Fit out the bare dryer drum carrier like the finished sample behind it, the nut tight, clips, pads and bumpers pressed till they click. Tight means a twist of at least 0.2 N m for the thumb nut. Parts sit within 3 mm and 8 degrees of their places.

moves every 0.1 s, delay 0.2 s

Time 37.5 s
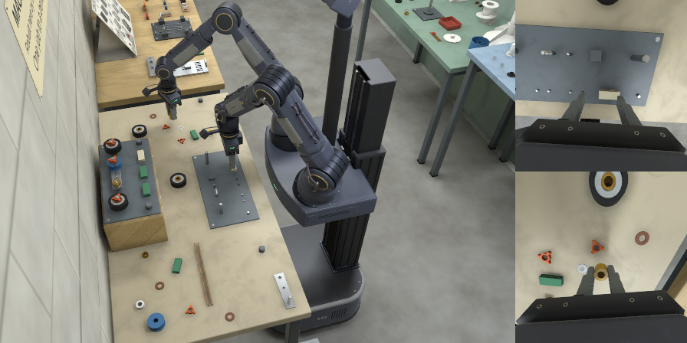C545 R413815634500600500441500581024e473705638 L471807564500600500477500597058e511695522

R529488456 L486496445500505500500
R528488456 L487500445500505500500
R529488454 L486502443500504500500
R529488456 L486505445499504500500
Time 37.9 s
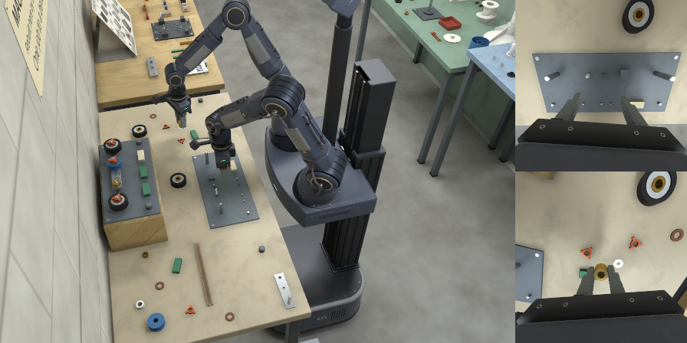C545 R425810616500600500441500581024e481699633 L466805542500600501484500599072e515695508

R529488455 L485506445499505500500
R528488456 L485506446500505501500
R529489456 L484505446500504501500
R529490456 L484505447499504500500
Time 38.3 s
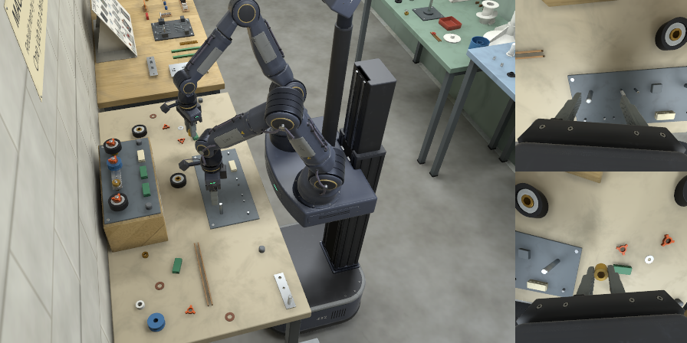C545 R437806598500600501441499581024e487694628 L460807519500600501491499600072e515697499

R528491458 L482505448499504500500
R522498467 L480506448500504500500
R516506477 L479506447500504500500
R508507489 L477506449500505501500
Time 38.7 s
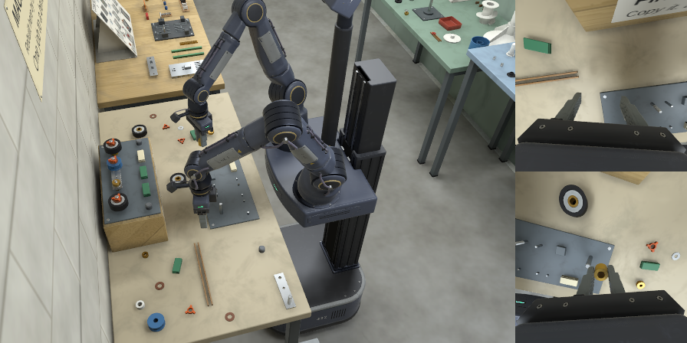C545 R448803582500600501441499581024e490693623 L453809497500600500496500600072e513701490

L475506451499505501500
L472506453499504500500
L472507455499504500500
L478512465
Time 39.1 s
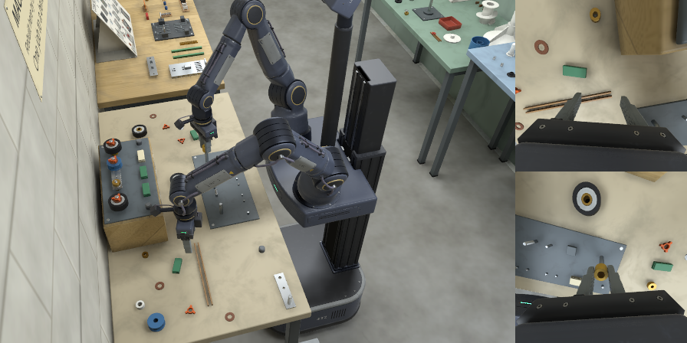C545 R450805579500600500441500581024e489693621 L443812476500600500503500600072e507709483

L487514478500503501500
L494510491
hold
hold
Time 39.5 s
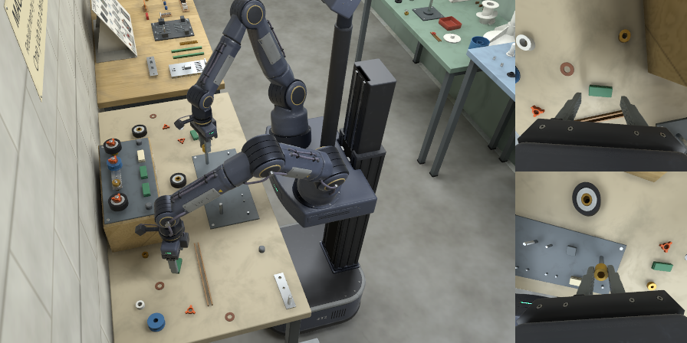C545 R450805579500600500441500581024e489693621 L436817465500600501507499600072e502717478

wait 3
R500500501
L501499502
hold
R501500501
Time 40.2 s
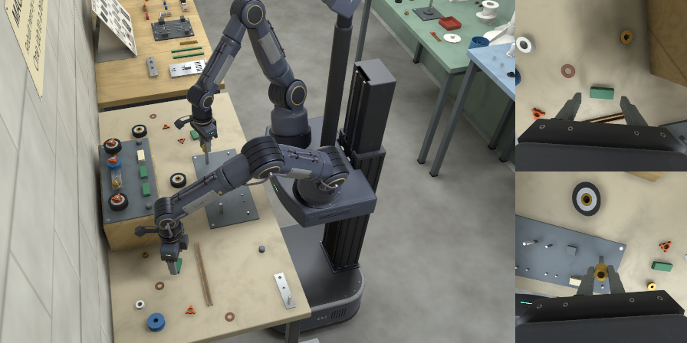C545 R449805579500600500441500581024e489693621 L436817466500600500507500600072e502717478

hold
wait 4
R502502501 L500508501
R502504501 L499516502
R502507501 L500518501
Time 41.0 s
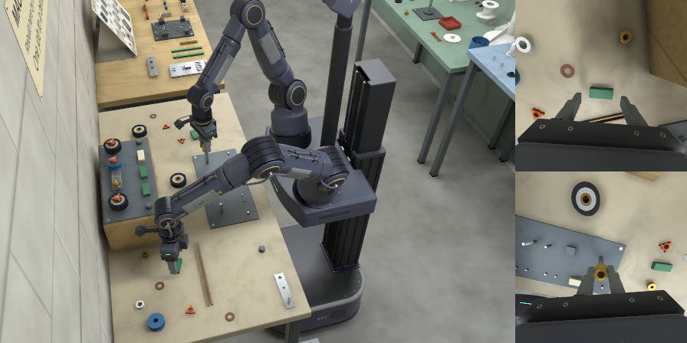C545 R449805579500600500441500581024e489693621 L436817466500600500507500600072e501717478

R501508501 L500512501
R501505501 L501506501
hold
hold
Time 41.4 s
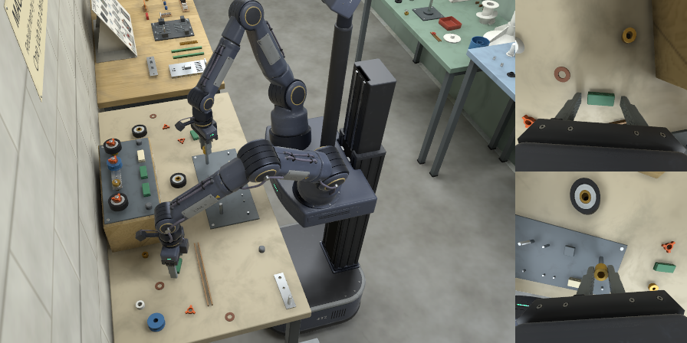C545 R450808579500600500441500581024e487694620 L436824466500600500507500600072e499720478

L501499500
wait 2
R501508501
R501516501
R501521501
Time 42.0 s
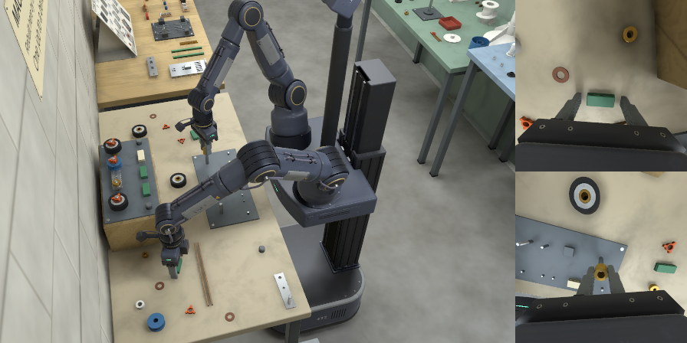C545 R450808579500600500441500581024e487694620 L436824466500600500507500600072e499720478

R501520501
R501520501
R501519501
R501514501
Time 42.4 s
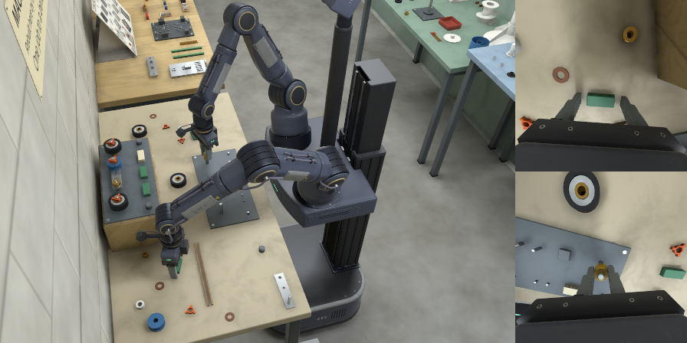C545 R450817579500600500441500581024e482697615 L436824466500600500507500600072e499720478

R501508501
hold
hold
R501500501
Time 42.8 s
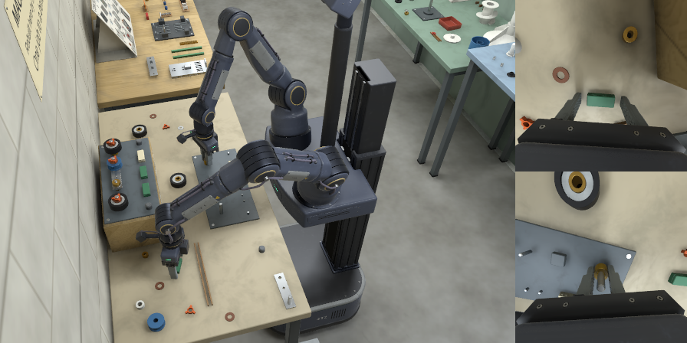C545 R450822580500600500441500581024e479698613 L436824466500600500507500600072e499720478

hold
R501500501500500500515 L501499501499500500460
R501500501500500500509 L501499501499500500460
L501499501500500500460
hold
L500499500500500500460
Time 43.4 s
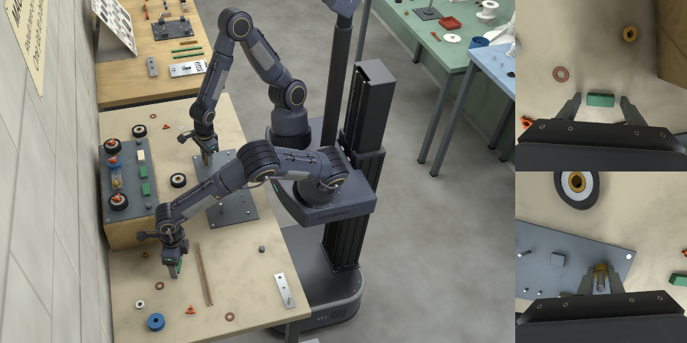C545 R450822580500600500441500581037e479698613 L436824466500600500507500600069e499720478

L500499500500500500460
L501499501500500500490
L501499501500500500490
L501499501500500500490
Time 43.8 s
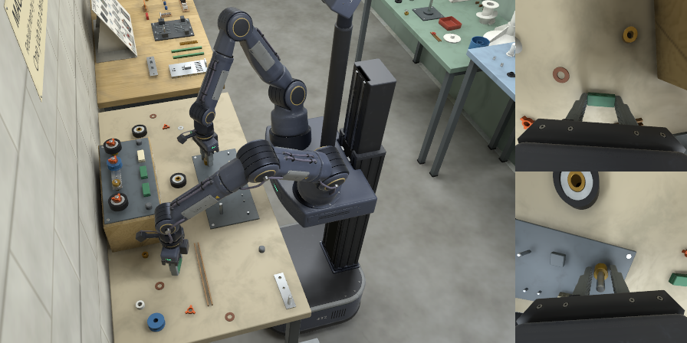C545 R450822580500600500441500581033e479698613 L436824466500600500507500600049e499720478

hold
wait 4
R501488500 L503488502500499500500
R501474500 L508478506500498500500
R501458502500501501500 L521475518500496500500
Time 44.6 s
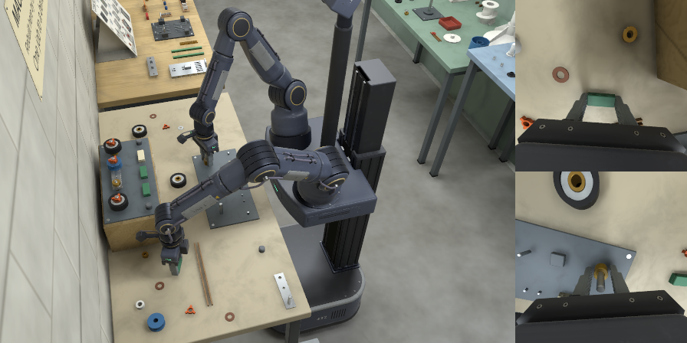C545 R450822580500600500441500581033e480698614 L436824466500600500507500600049e499719478

R503452507500502500500 L535480529500495500500
R508462523500504500500 L543487536500494500500
R512480541500505500509 L545494537500494500500
R509495555500506500500 L546499538500494499500
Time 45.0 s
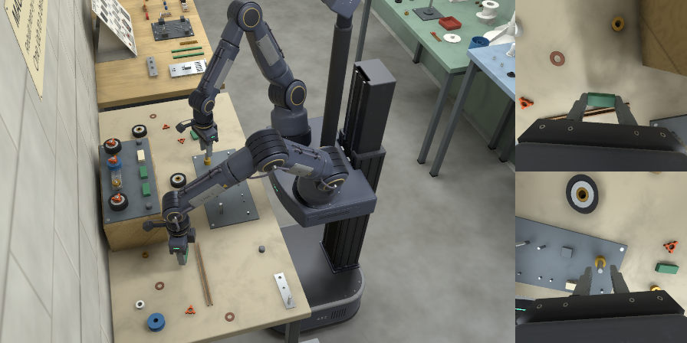C545 R450805581500600500443500582033e491692624 L445815475500600500501500600049e509708483

R502503557500505500500 L545499538500494499500
R496507557500505499500 L544499539500494500500
R493507557500506499500 L543499541500494500500
R490506556500506500500 L540499543501494500500
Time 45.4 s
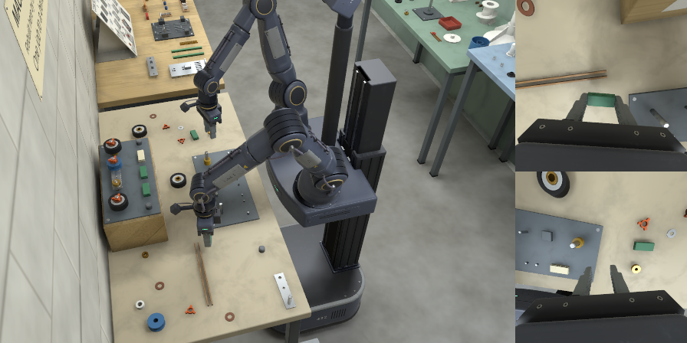C545 R452803603500600500449500586036e499691636 L463815490500600500492500600049e519699489

R488506557501506501500 L537500546501494499500
R488506556501505500500 L531500549500494499500e507492515
R487506556501505500500 L525500552500494500500e500494518
R487507556501506500500 L517500555500494500500
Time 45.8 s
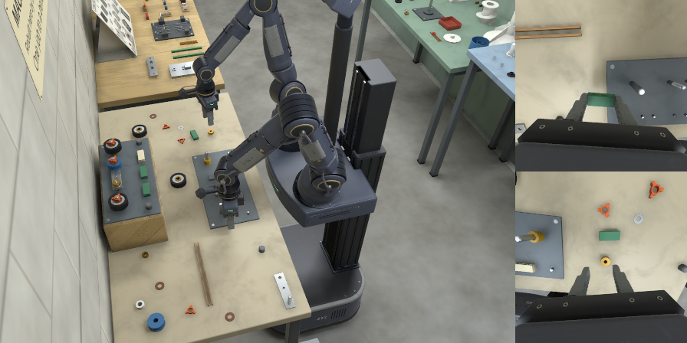C545 R447806626500600500457500590042e500692641 L479815509500600500484500599049e525694496

R488506556501506501500 L511502554501494500500
R488506556500505500500 L506508543501495499500
R488506555500505500500 L504512528501496500500
R488507554501506500500 L502509513
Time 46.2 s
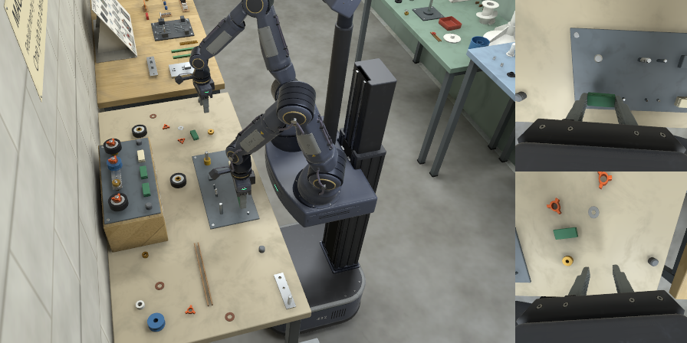C545 R441809649500600500464500593042e494694643 L484815531500600499475501597049e520693506

R489508553501506501500 L502503504
R492511540500504501500
R495514526500503501500
R498510511
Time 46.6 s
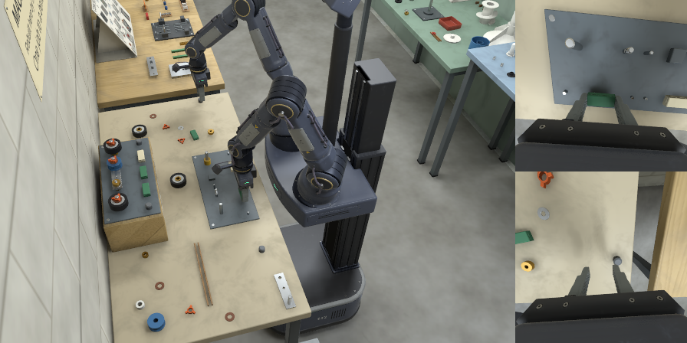C545 R436813671500600500471500596042e486700648 L485818536500600500473500596049e517693509

R500504503501501500500
hold
hold
hold
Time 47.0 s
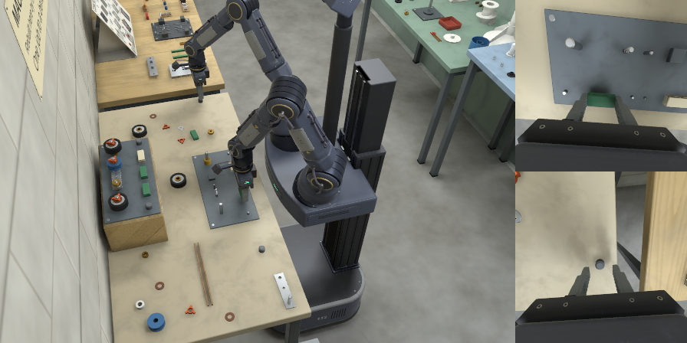C545 R434816676500600500473500596042e483702649 L485818536500600500473500596049e517693509

hold
R501498499 L501500499
R501498498 L501500498
hold
L501500499
hold
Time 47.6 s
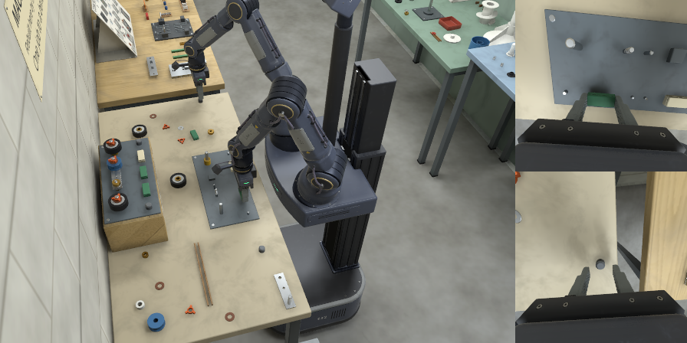C545 R434816675500600500473500596042e484702649 L485818536500600500473500596049e517694509

hold
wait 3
R501509499 L501502500
R501518499 L501505500
R501520498 L500508500
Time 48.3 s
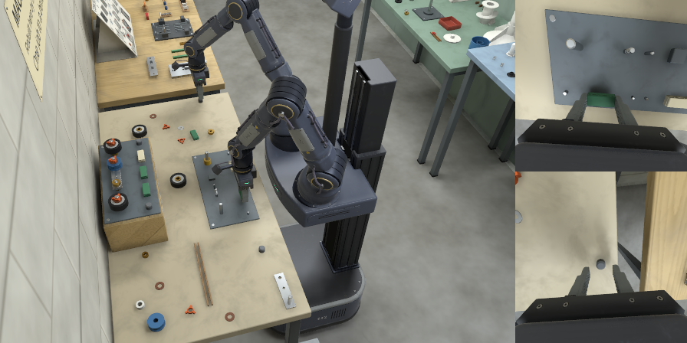C545 R434817675500600500473500596042e483703649 L485819536500600500473500596049e516694509

R501513499 L501508499
R501506499 L501505499
hold
hold
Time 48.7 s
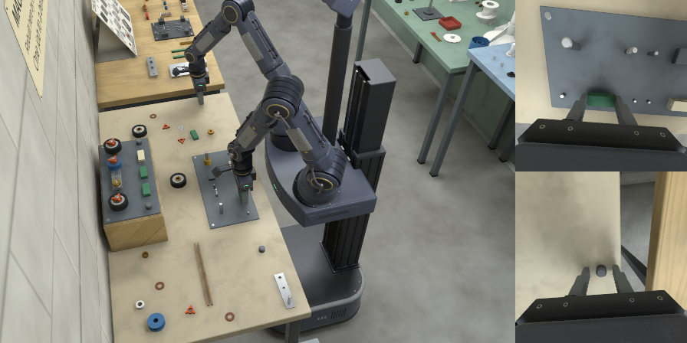C545 R434824675500600500473500596042e479705650 L485822536500600500473500596049e514695511

hold
L501503499
L501506499
L501505499
hold
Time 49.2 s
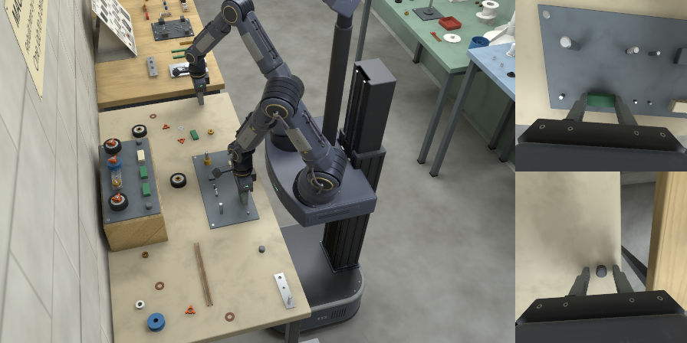C545 R434824675500600500473500596042e479705650 L485823536500600500473500596049e513695511

hold
L501502499
L501499499
R501499500
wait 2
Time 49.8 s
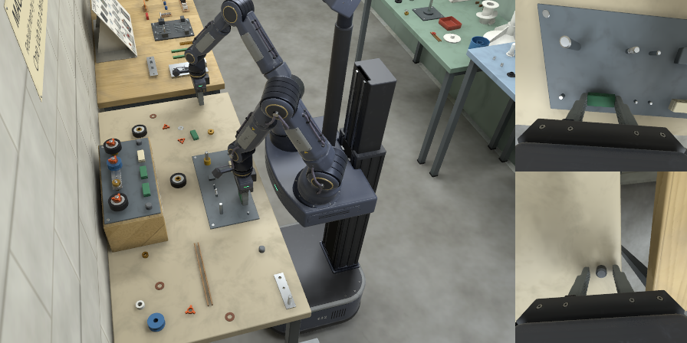C545 R434824675500600500473500596042e479706650 L485823536500600500473500596049e513695511

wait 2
R501499499500500500460 L501500500500500500514
R501499499500500500460 L501500500500500500509
R501499499500500500460
hold
R501499500500500501469
hold
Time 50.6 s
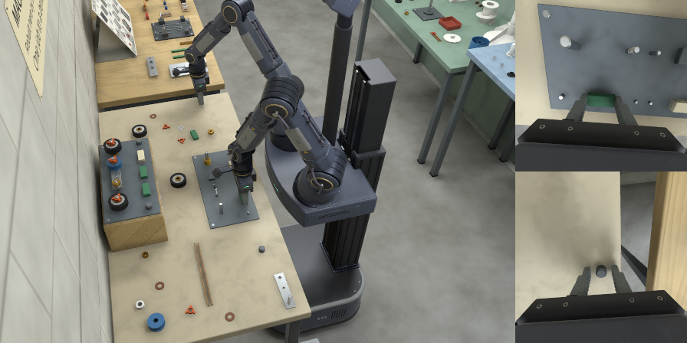C545 R434824675500600500473500596024e479706650 L485823536500600500473500596053e513695511

hold
hold
R501499499
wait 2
R504490495 L500488498500501501500
R508482488 L498476496500504501500
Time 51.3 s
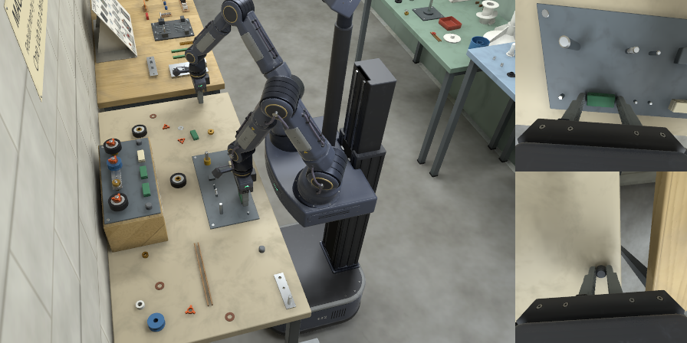C545 R434824675500600500473500596019e479705651 L485823536500600500473500596058e513695511

R517482472 L492466488499509503500
R525489458 L483463479499514504483
R530494449 L473469469499517506500
R530496449 L467480463500518506500
